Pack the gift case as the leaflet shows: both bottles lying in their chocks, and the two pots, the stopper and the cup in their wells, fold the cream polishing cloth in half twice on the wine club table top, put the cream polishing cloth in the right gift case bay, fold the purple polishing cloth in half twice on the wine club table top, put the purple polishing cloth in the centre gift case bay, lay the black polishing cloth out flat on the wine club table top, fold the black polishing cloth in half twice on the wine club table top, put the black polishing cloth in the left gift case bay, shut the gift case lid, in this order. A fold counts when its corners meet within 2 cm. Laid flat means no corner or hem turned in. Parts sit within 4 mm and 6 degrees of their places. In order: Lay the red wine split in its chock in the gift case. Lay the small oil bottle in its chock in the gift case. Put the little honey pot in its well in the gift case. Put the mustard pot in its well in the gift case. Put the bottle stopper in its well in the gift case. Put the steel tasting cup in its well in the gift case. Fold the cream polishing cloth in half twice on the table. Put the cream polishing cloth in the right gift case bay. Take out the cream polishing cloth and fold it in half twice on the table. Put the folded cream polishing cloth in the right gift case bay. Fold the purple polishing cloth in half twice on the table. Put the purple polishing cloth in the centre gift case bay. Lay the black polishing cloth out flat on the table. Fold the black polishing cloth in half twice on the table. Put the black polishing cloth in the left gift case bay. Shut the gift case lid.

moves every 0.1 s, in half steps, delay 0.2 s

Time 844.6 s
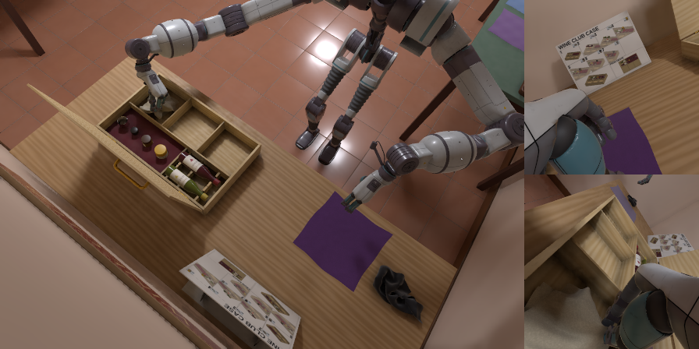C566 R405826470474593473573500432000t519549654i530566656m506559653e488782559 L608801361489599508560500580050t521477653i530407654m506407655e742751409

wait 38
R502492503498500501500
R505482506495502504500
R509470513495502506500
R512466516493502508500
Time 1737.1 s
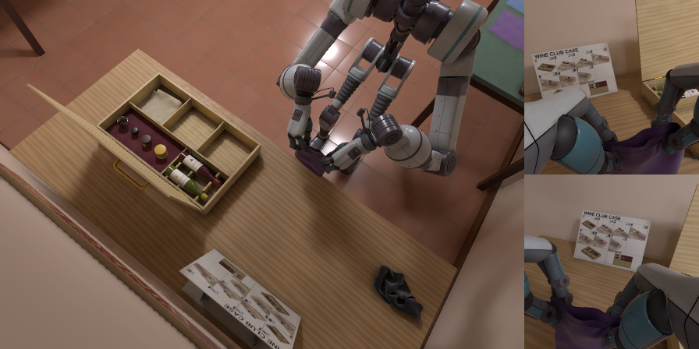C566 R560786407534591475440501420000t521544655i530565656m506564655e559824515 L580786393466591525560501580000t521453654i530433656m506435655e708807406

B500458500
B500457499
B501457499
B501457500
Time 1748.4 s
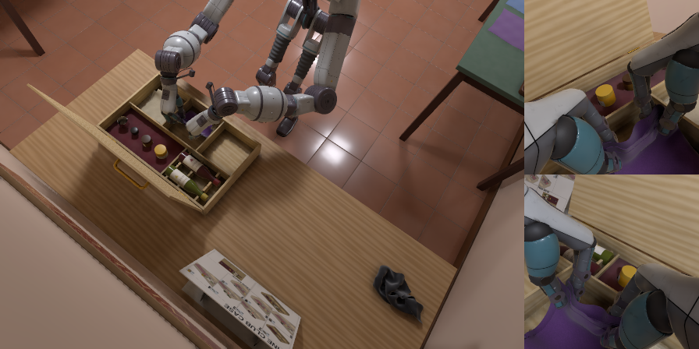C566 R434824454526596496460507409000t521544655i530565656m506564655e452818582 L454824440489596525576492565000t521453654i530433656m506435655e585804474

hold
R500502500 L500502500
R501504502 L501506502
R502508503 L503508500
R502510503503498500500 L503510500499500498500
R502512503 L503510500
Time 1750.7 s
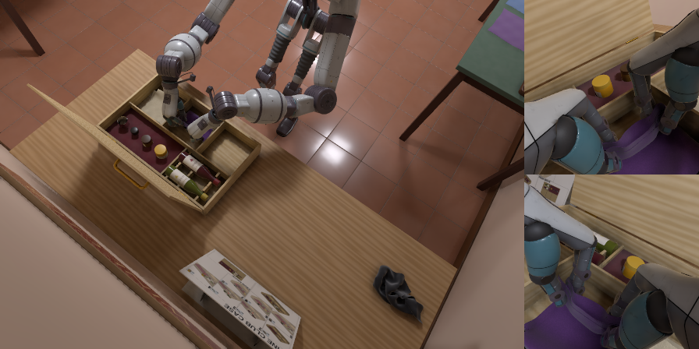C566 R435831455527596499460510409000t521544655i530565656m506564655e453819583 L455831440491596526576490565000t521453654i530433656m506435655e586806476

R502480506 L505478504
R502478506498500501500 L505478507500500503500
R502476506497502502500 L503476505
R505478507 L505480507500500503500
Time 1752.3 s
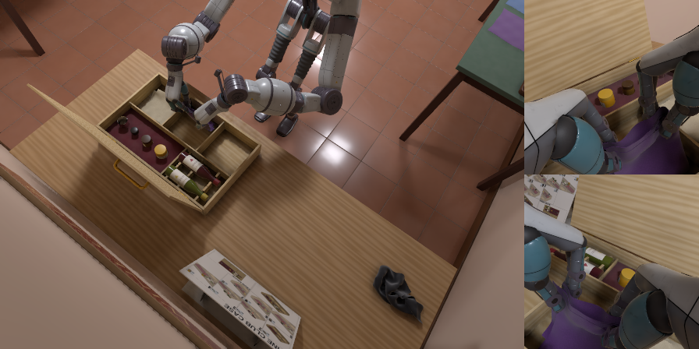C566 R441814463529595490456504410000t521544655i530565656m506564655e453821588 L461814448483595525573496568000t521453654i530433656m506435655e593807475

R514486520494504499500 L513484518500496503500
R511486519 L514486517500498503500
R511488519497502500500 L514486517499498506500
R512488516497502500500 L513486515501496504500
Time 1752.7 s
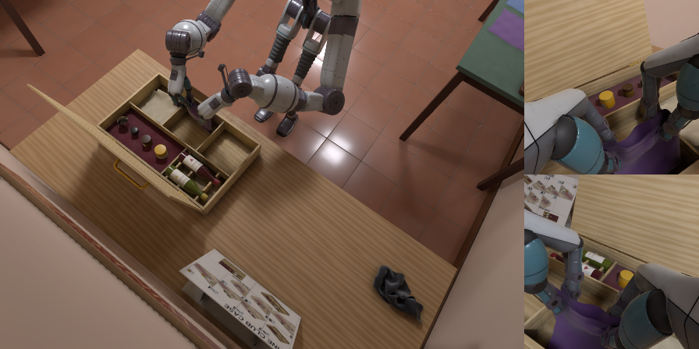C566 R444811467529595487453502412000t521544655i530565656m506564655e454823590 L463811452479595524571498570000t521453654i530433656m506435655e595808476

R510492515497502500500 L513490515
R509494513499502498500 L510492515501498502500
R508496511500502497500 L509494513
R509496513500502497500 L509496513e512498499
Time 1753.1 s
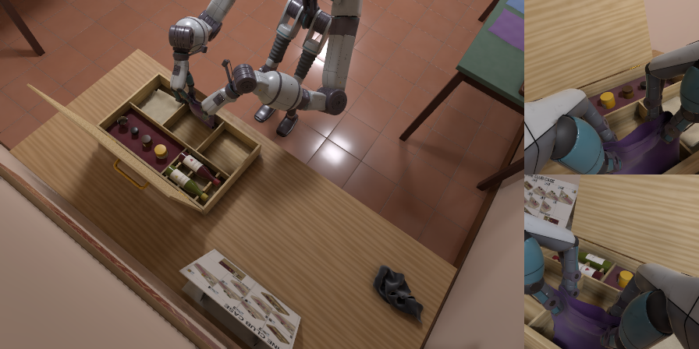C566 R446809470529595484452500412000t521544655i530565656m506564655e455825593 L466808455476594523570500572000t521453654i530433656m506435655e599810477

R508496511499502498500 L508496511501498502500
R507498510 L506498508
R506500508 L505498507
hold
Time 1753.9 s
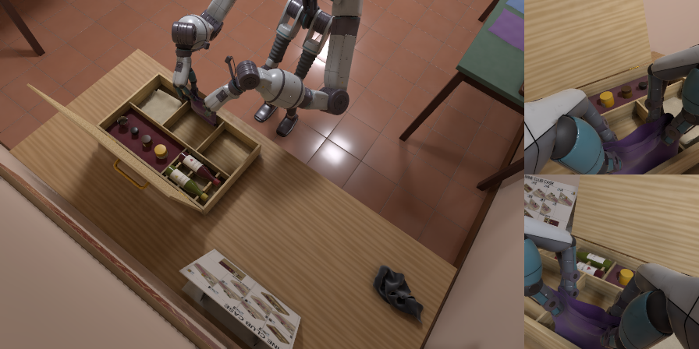C566 R448808473530594483451500413000t521544655i530565656m506564655e456826596 L468807458475594524569500573000t521453654i530433656m506435655e601810478

R500502500 L500504500502500499500
R500506497502500499500 L499508498
R500510497 L500512497503500498500
R499510498503500498500 L500512497
R499510498 L500512497502500496500
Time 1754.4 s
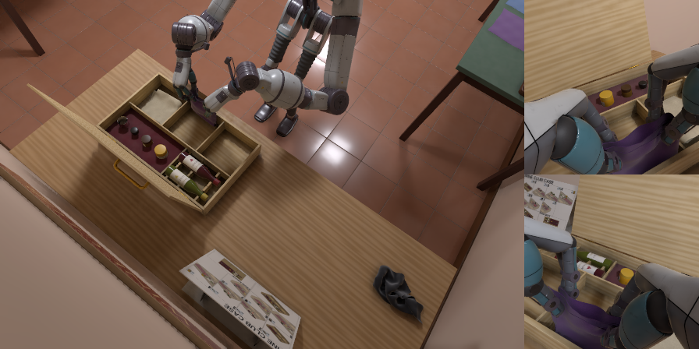C566 R448808473530594484451501413000t521544655i530565656m506564655e456826596 L468808458475594524569499573000t521453654i530433656m506435655e601810478

R498510497503500498500 L498512497
R498512497 L497512495502500496500
R497510495503500500500 L497512495
R497510495503500500500 L497508495500502497500
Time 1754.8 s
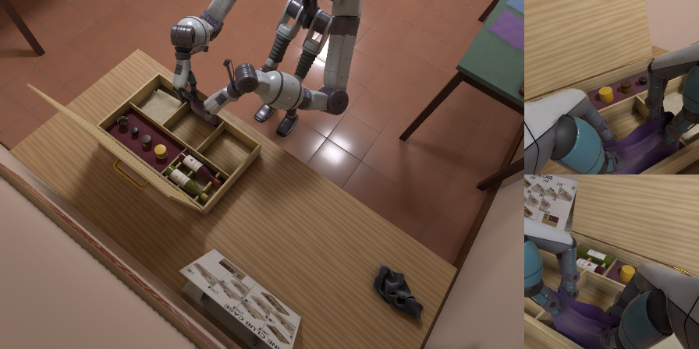C566 R448811472532594486451504413000t521544655i530565656m506564655e456826595 L468811458477594526569497573000t521453654i530433656m506435655e601810478

R495508493504498499500 L494508495500502497500
R496510491504498499500 L493508493502502496500
R496508491504498499500 L493510493
R493510490503498500500 L494508492500502497500
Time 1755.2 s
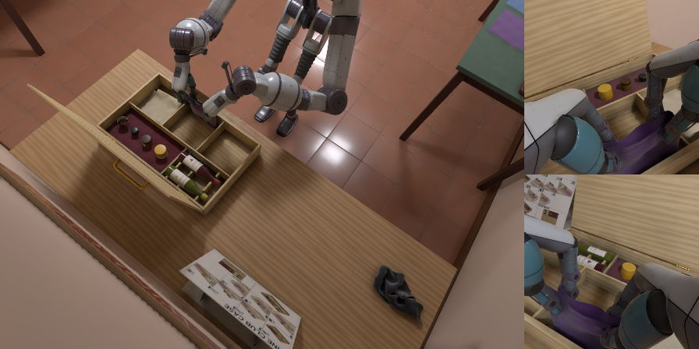C566 R447813471532594489451506413000t521544655i530565656m506564655e456826594 L467813456480594527569494572000t521453654i530433656m506435655e599810478

R493508490503498500500 L493508490500504497500
R493508490503498500500 L493508490502504496500
R492508489504496499500 L492510489
R492508489 L492510489500502497500
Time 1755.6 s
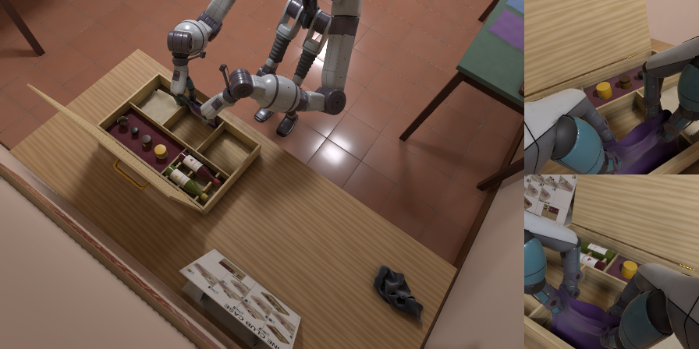C566 R446815469532594491453508412000t521544655i530565656m506564655e455824592 L465815455483594528571492570000t521453654i530433656m506435655e597809477

R492508489503496500500 L492510489500504497500
R492508489 L492508489500504497500
R491508487503498500500 L492508489
R492510489503498500500 L490508490499502498500
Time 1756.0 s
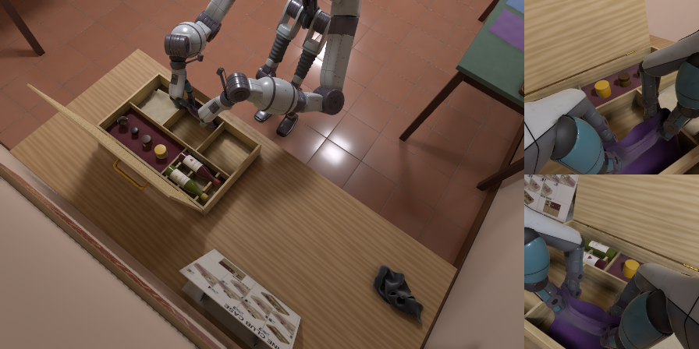C566 R444816467532595495455510411000t521544655i530565656m506564655e454823590 L464817452485594530572490569000t521453654i530433656m506435655e595808476

R492508489501498502500 L492510489499502498500
R492508489500498503500 L492508489499502498500
R492508489498496501500 L492508489499502498500
R492508489 L492508489
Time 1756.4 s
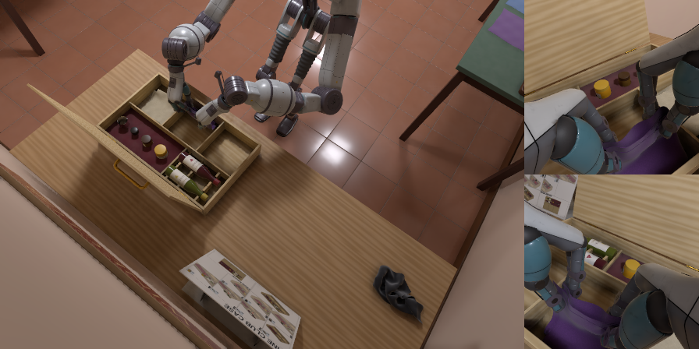C566 R442818465532595496456511411000t521544655i530565656m506564655e453821588 L462819450487595530573489567000t521453654i530433656m506435655e593807476

R489508488501498502500 L492508489498504501500
R492508489501498502500 L492510489
R492510489500498503500 L492510489497502500500
R491514491500498503500 L492512489496502498500
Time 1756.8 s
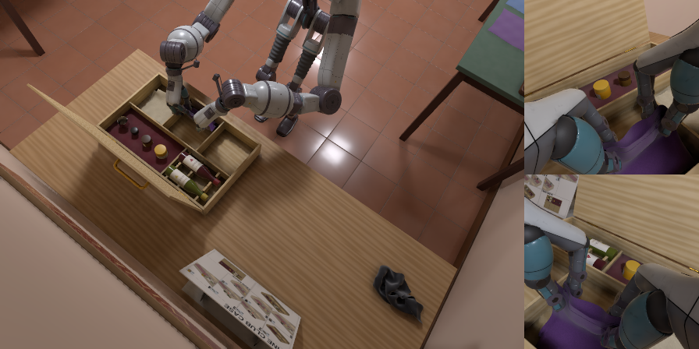C566 R441820462531595497458511410000t521544655i530565656m506564655e453821587 L460820448488595529575489566000t521453654i530433656m506435655e591806476

R490512490500498503500 L492510489
R490512490501498504500 L493512490497502500500
R493512490 L493512490496502501500
R494508492500498503500 L494510492
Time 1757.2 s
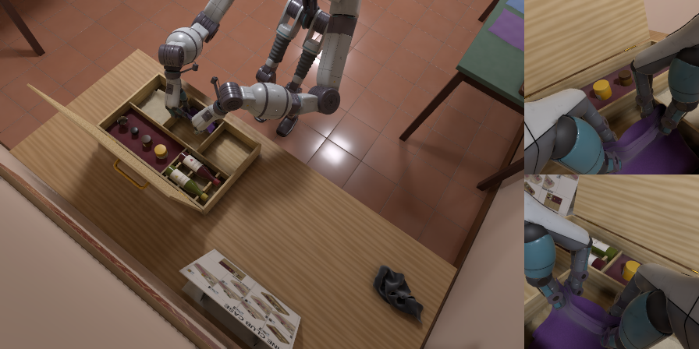C566 R439822460530596498459510409000t521544655i530565656m506564655e452820586 L459823446489595528575490565000t521453654i530433656m506435655e590806475

R497506495 L497506495497500500500
R496502498500500503500
hold
L500500500
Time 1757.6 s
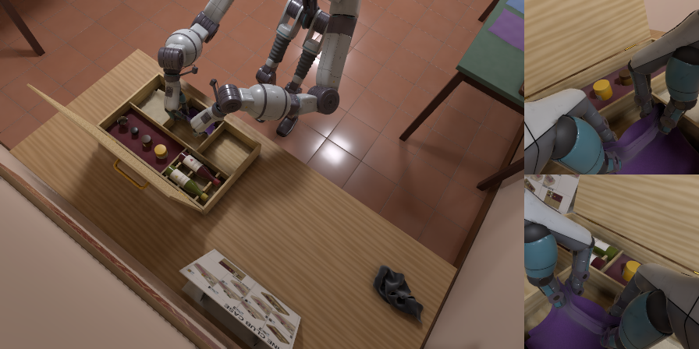C566 R438824459528596498460510409000t521544655i530565656m506564655e452819585 L458825444490596526576491565000t521453654i530433656m506435655e589806475

R500500500
hold
R499504498 L498504497
R497508495498500501500 L497506495
R495510493 L495510493
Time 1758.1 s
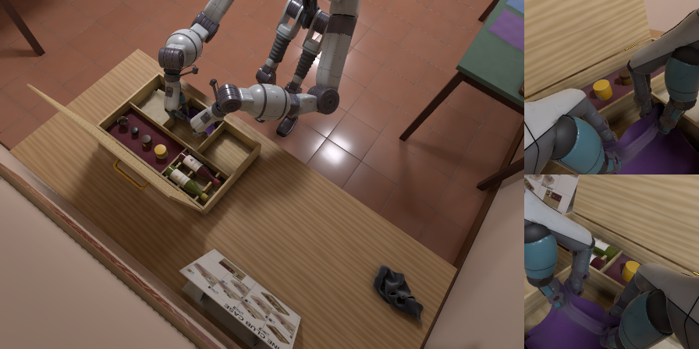C566 R438824458527596498460509409000t521544655i530565656m506564655e452819585 L457825444489596526576491565000t521453654i530433656m506435655e589806476

R495510496 L495510493498500501500
R495508496497500500500 L495510493
R495508493 L495508493
R495508493 L495508493
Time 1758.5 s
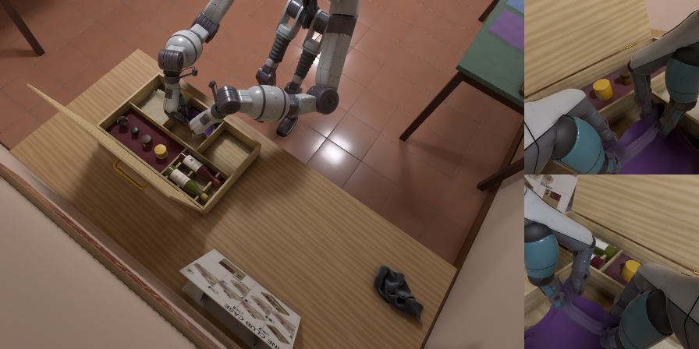C566 R437826457527596497460508409000t521544655i530565656m506564655e452819585 L456827443489596525576492565000t521453654i530433656m506435655e588806476

R495510493 L495508493498502501500
R494510495498500501500 L495510493
R494510495 L495510493498500501500
R495510496498500501500 L495510493
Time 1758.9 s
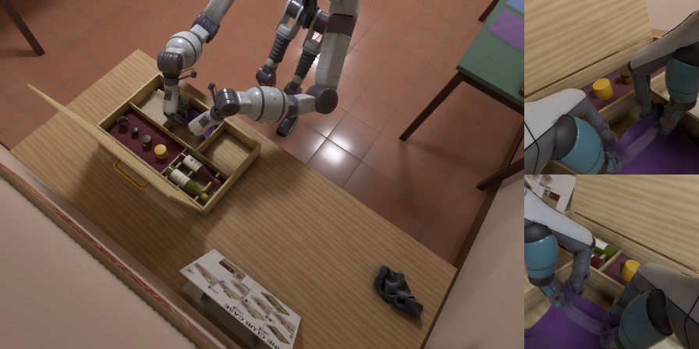C566 R436828456527596496460508409000t521544655i530565656m506564655e453820585 L455828442489596525576492564000t521453654i530433656m506435655e588806476

R495510496498500501500 L497510495497500502500
R497508495497500502500 L497508492
R495508493 L498508494498500504500
R495510493496500501500 L497508495498500504500
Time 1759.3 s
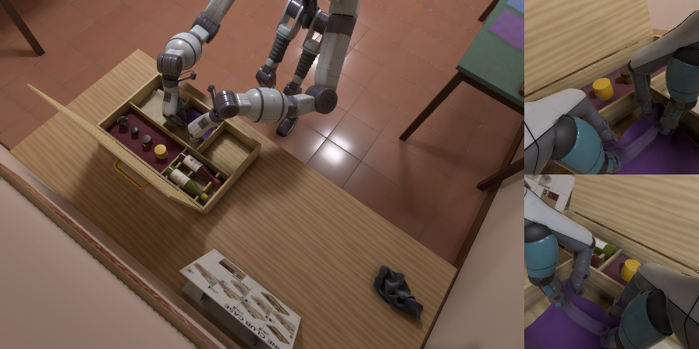C566 R435830455526596495460506409000t521544655i530565656m506564655e453820585 L454830440488597523576494564000t521453654i530433656m506435655e587807477

R494510495496500501500 L497512495
R495510496497500502500 L495510493497500502500
R495508496497500502500 L495508493497500502500
R498510497497500502500 L497510495496500505500
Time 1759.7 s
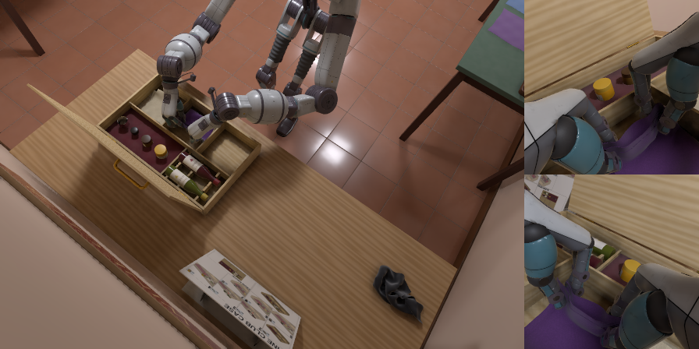C566 R434832453526596492460503408000t521544655i530565656m506564655e454821585 L453832439486596522576496564000t521453654i530433656m506435655e587808477

R498508497497500502500
R499504498497500502500 L500504497
hold
hold
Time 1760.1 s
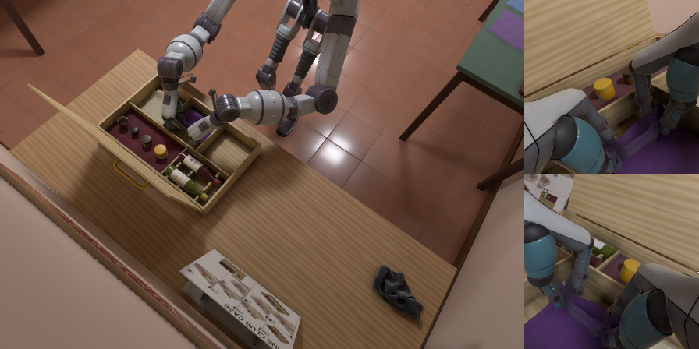C566 R433834453524597490460501408000t521544655i530565656m506564655e454821586 L453834438484597520576499564000t521453654i530433656m506435655e588809478

hold
hold
Rt501517495i499489496m500495497 L501500502498500501500t501485495i500511496m500505497
Rt501513496i500493497m500497498 Lt501489497i500507497m500503498
R501500502t500505498i500502499m500504499 L504498502498498501500t500498499i500500499m500497499
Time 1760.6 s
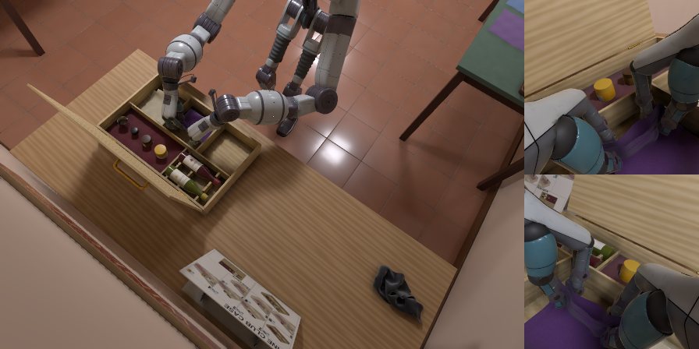C566 R433834453524597490460500408000t521544655i530565656m506564655e454822587 L453834438484597520576500565000t521453654i530433656m506435655e588809478

R504500502t500506499i500500499m500502499 L504498502t500497499i499501499m500499499
R504500502t500502499i499502499m501505499 L502498503t500500499i499498499m500496499
R504500502t500502499i499500498m500502499 L502498503t500498499i500501499m500499500
R503500505t500498498i500503498m501506499 L503498505t500502498i500497498m500495499
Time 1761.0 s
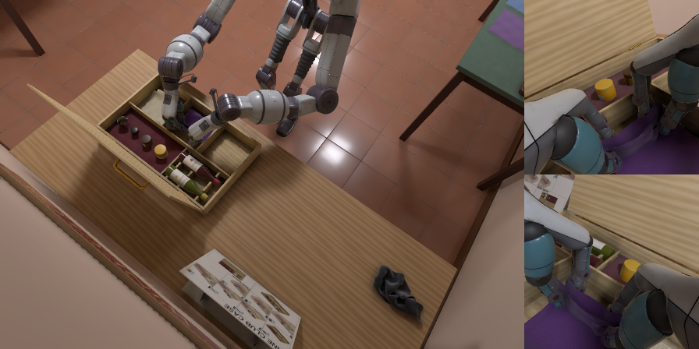C566 R434834453524597489460500408001t521547654i530569656m505567655e455822587 L453834438483597519576501565001t521453654i530432656m506433655e589809479

R503500505t500494499i500507498m500507500 L503500505t500506499i500493499m500494500
Rt500491499i500509499m500507501 L502500503t500509499i500490498m500493500
Rt500494501i500506501 Lt500506500i500494500
R500500500i500501501 Lt500503501i500498501
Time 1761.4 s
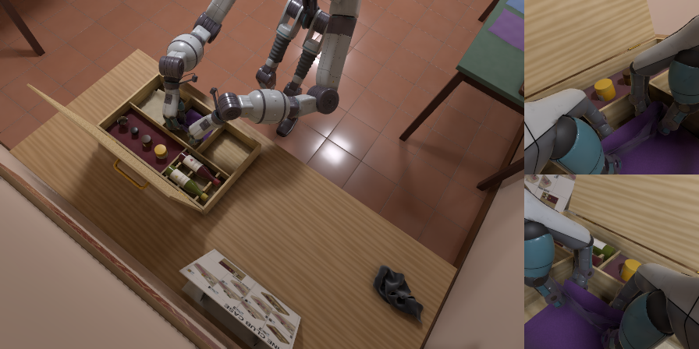C566 R434833454524597489460500408010t521544653i530573653m506574654e455822588 L454833439483597519576501565009t521456652i530427654m506427654e590810479

Rt500501500i500504501m500499500 Lt500500501
Rt501509498i500499499m500496499 Li500501501
Rt501513496i500496498m500494498
Rt501510498i500495499m500496499
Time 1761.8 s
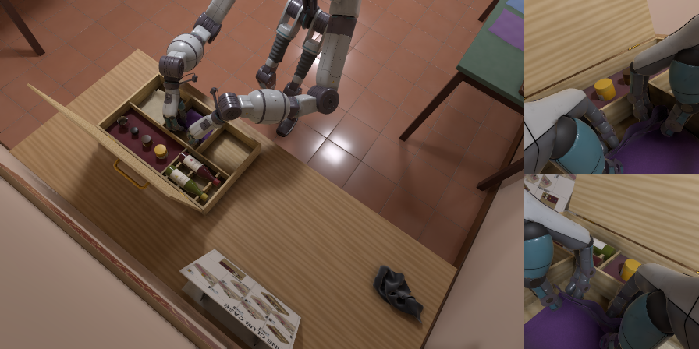C566 R434833454524597490460500408017t521540653i530579654m506576655e455822588 L454833439483597519576501565017t521461653i530423654m506424655e590810479

Rm500498499
Rt500501500
Rt500499500
Rt500497501i500501501m500500501
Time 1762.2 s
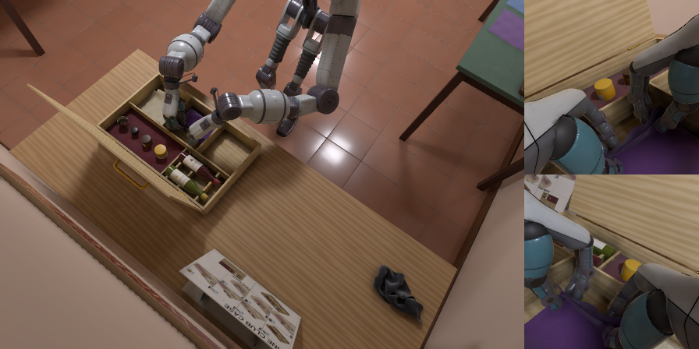C566 R434833454524597490460500408003t522550651i530575653m506571653e455822588 L454833439483597519576501565017t521460653i530423655m506424655e590810479

Rt500496502i500502501
Rt499496502m500501501
Rm500500501
Rm500499500
hold
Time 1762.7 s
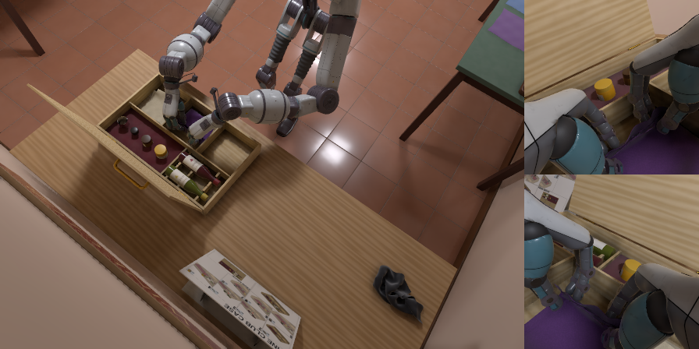C566 R434833454524597490460500408008t522546653i530576654m506572654e455822588 L454833439483597519576501565017t521460653i530423655m506424655e590810479

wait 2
R501500502497500500500 L501500502498500501500
R501498502494502502500 L502498503496500505500
R503498505489502505500 L503498505491498509500
R503496505484502509500 L503498505489496512500e529516509
R505498507481504508500t500499500m500501500 L505498507488496514500
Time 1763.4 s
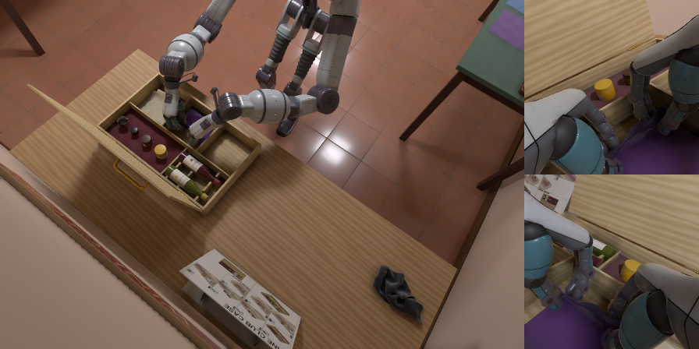C566 R434833454523596488459498409008t521545653i530577654m506571654e455823589 L454833440481597518576502565017t521460653i530423655m506424655e591810479

R505498507483504507500t500498500i500499500m500502500 L506498505488498514500
R503496505481504508500t500494500i500501500m500506500 L505494504486498515500t500501500i500499500m500499500
R502498503480504509500t500497500i500498500m500503500 L503496505484496516500t500501500i500501500m501500500
R502498503478506511500t500495500i500501500m500505500 L502500506481494518500t500503500i500498500m500497500
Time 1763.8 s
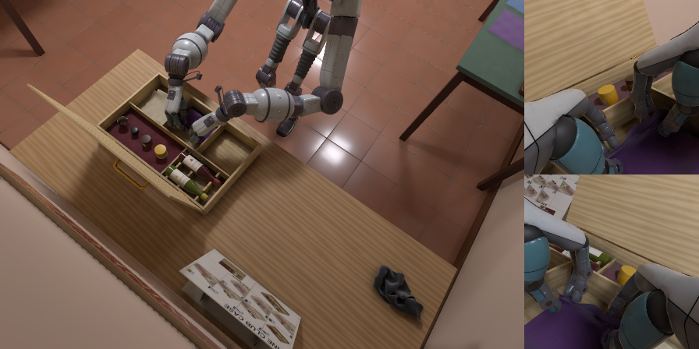C566 R435833455518596476458485411009t521544653i530577654m506572654e458828595 L454833440472596509574515566017t521460653i530423655m506424655e597814482

R502496503476506514500t500498500i500500501m500502500 L501500504479494519500t500499500i500501500m500500499
R504496502476508514500t500495500i500504500m500505500 L502496503479494519500t500503500i500496500m500497500
R504496499476508514500t500499500i500501500m500501500 L501494502479492519500t500499500i500499500m500501500
R503496498476506515500t500496500i500504500m500504500 L501496502481494518500t500504500i500496500m500496500
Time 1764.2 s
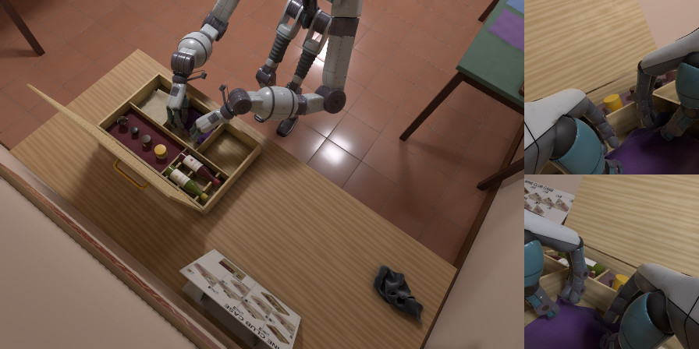C566 R435831455509592461457469416017t521539653i530577654m506577654e464832602 L455832440461592496569532566020t521462653i530423655m506422654e602820488

R500496500478504513500t500499500i500502500m500501500 L500498500481494518500t500501500i500499500m500499500
R499496498479504512500t500496500i500504500m500504500 L500494497483496517500t500504500i500497500m500496500
R498494497481504511500 L497496500484498516500t500502500m500498500
R499496496481502511500t500496500i500504500m500504500 L495494496483498514500t500503500i500497500m500497500
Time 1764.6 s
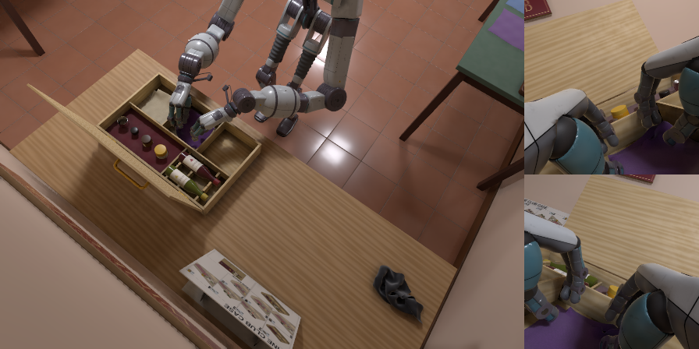C566 R435830454498585447457451424024t521536653i530580655m506580654e471837608 L454830440450585482560549563024t521464653i530420655m506420654e605826496

R498496497481502511500t501498500i500502500m500502500 L495498496483498514500
R495498496484502509500t501496500i500503500m500503500 L495496496486498512500t500503500i500497500m500497500
R494496495487502506500t500494500i500506500m500506500 L497494495490498510500t500506500i500495500m500495500
R494494492491500504500t500497500i500503500m500503500 L493492493493498507500t500502500i500498500m500498500
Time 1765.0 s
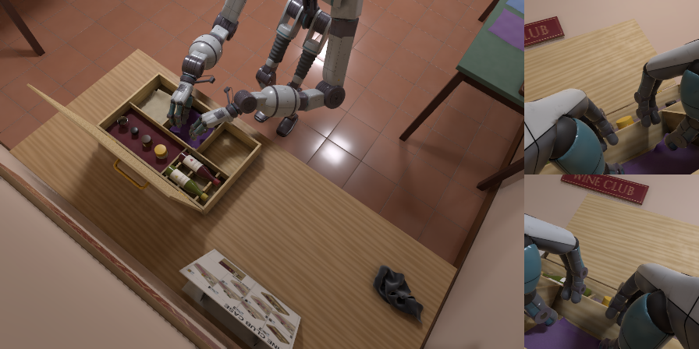C566 R434828453491576436460438432031t521533653i530584654m506584654e476840611 L453828439442576473554562557029t521467653i530417655m506417654e606831504

R494498492495500503500t500495500i500505500m500504500 L494498492496500505500t501504500i500496500m500496500
R494498492t500499500i500501500m500501500 L493496490497500502500t501500500i500501500m500501500
R494498492498500501500t500496500i500504500m500504500 L493496490498500501500t500503500i500497500m500497500
R495496489t500493500i500506500m500506500 L491496491498500501500t500506500i500494500m500494500
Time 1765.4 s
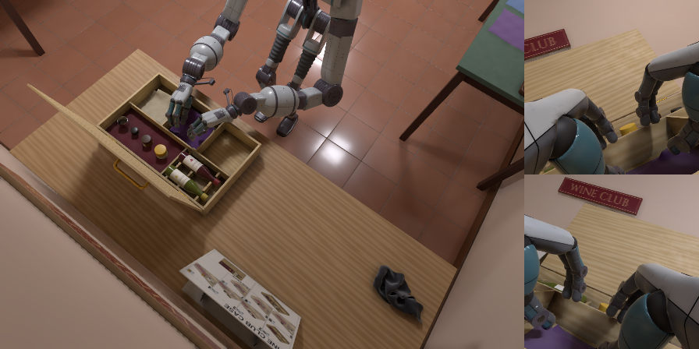C566 R433827451488572431462433437040t521528653i530588654m506588654e478840611 L452827438438572468550568554037t521470653i530414655m506413654e604833507

R493496490497500502500t500498500i500501500m500501500 L493498490498500501500t500501500i500499500m500499500
R495496489t500497500i500503500m500503500 L493498490498500501500t500503500i500498500m500498500
R493498490t500495500i500504500m500505500 L493498490500500503500t500504500i500496500m500496500
R495496489t500499500i500501500m500502500 L491496491t500501500i500499500m500499500
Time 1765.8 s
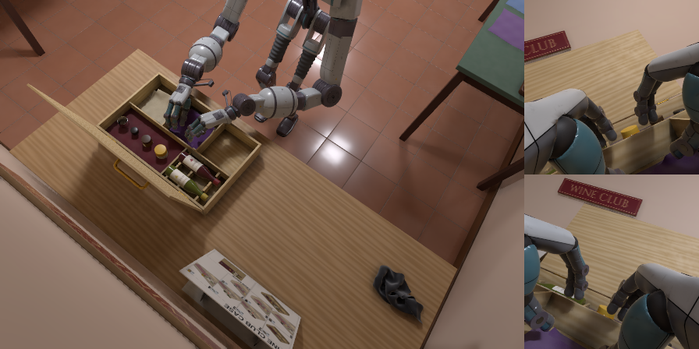C566 R432826449487570430463431438051t521523653i530594654m506593654e477840609 L451826436437571467550569553046t521475653i530409655m506409654e602833506

R493500490t500497500i500503500m500503500 L491498491t500503500i500497500m500497500
R493500490t500495500i500505500m500505500 L493498490t500505500i500495500m500495500
R493500490t500498500i500504500m500504500 L493502490t500503500i500496500m500496500
R493498490t500497500m500502500 L493502490i500499500m500498500
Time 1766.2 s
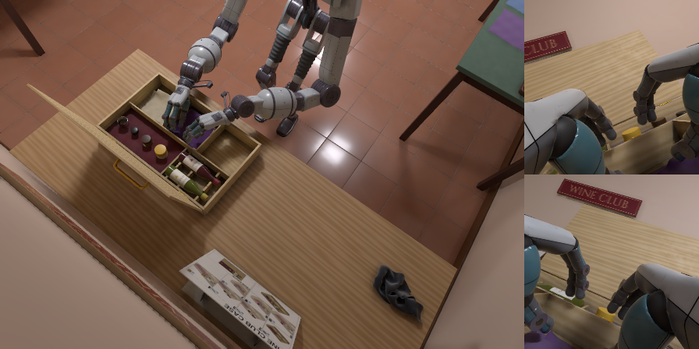C566 R430826447487570430463431438055t521521653i530595654m506596654e476839607 L449826434436570467549569553049t521476653i530408655m506408654e601832506

R493500490t500496500i500503500m500503500 L493502490t500503500i500497500m500497500
R491500491t500493500i500506500m500505500 L495500489t500507500i500494500m500494500
R491500491t501498500i500502500m500501500 L495500489t500502500i500498500m500499500
R494500492t501497500i500503500m500503500 L494500492t500504500i500497500m500497500
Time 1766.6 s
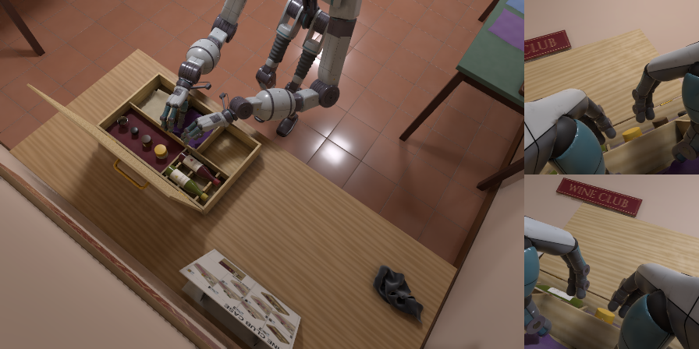C566 R429826445487570430463431438063t521517653i530600654m506600654e475838605 L447826432436570467549569553056t521480653i530404655m506403654e599832505

R495500493t500498500i500502500m500502500 L495500493t501505500i500495500m500496500
Rt500497500m500503500 Lt500506500m500494500
hold
Lt500502500
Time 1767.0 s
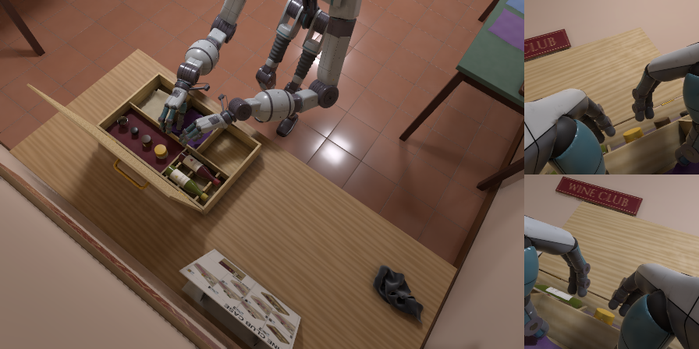C566 R427826443487570430463431438072t521512653i530604655m506604654e474838604 L446826430436570467549569553067t521485653i530399655m506399654e598831503

hold
R500498500t500501500 L500498500e502496496
R503492500 L500490500e504494492
R504484502i500499500m500499500 L503482500e502492489
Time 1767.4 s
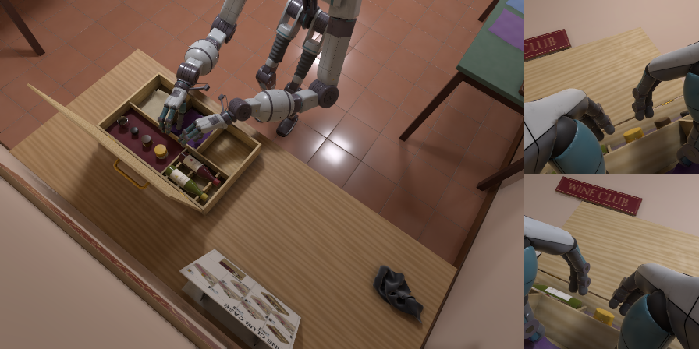C566 R427826443487570430463431438075t521510653i530605655m505605654e473837604 L446826430436570467549569553075t521490653i530395655m506395654e598831503

R503478505502500499500t500501500m500498500 L504478502500500497500t500495500i500502500m500502500e504494488
R502472506503500498500t500503500i500497500m500497500 L505474504502498496500t500499500i500500499m500501500e503490483
R502470506507500495500t500505500m500499500 L507470503507500495500t500497500i500503500m500503500e506484474
R501472504511500492500t500501500i500499500 L507470500511500492500t500491500i500505500m500504500e506476464
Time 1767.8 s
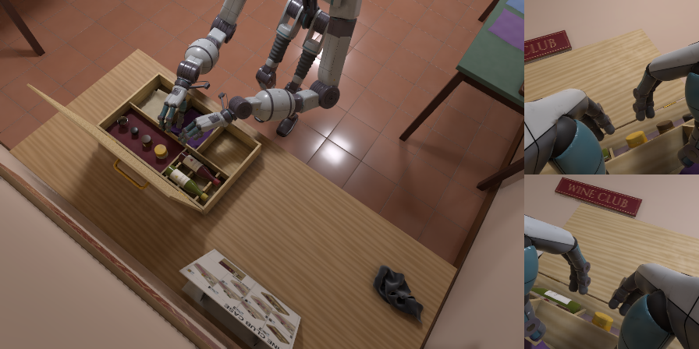C566 R428822444487571430463431438073t521511653i530604655m506604654e473837603 L447822430437570467549569553072t521488653i530396655m506395654e599830502

R502478503515500490500t500502500i500497500m500497500 L511476495515500490500t500500499i500501500m500501500e508468455
R502478503518500487500t500509500i500494500 L511478495518500487500t500498500i500503500m500503500e507464454
R501478504517500486500t500501500i500499500m500499500 L513480494517500486500t500497500i500503500
R501478504518500487500t500502500i500498500m500498500 L514480495517502486500t501487499i500509499m500505499
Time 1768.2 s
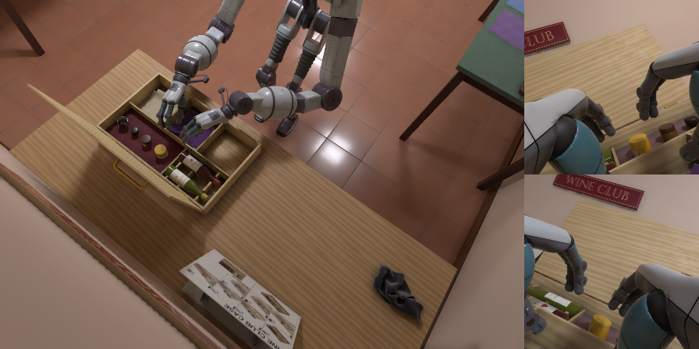C566 R428818445491577436459439432067t521514653i530602655m506602654e471835601 L449817430441576473553561559065t521484653i530399655m506398654e600825495

R502482506518498487500t500499500m500499500 L514480495520502486500t500499500i500501500m500502500
R502480503518498487500t501509500i500493500m500497500 L515476494518500487500t500499500i500502500m500504500
R504482502520500486500t500501500i500498500 L515482494518500487500t500499500i500502500m500501500
R504484502518500487500t500503500i500496500m500495500 L517486493518500487500t500501500i500501500
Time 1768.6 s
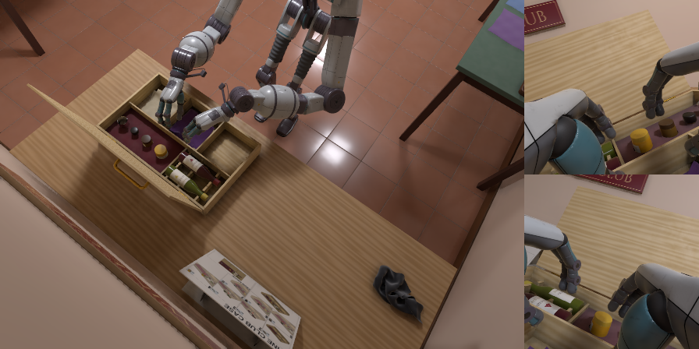C566 R429814447499584446454452425061t521518653i530599655m506600654e466832596 L452813429449584483558548566055t522478653i530404654m506402654e600818487

R506486501517500486500m500495500 L519486492518500487500t500499500i500502500m500503500
R506490501517500486500t500509499i500493499m500498499 L521488492518500487500t500495500i500503500m500502500
R509488499518500487500t500499500i500499500m500499500 L520490491518500487500t500501500i500500501m500500501
R510490500518500487500t500501500i500498500m500497500 L519490489518500487500t500498500i500503500m500502500
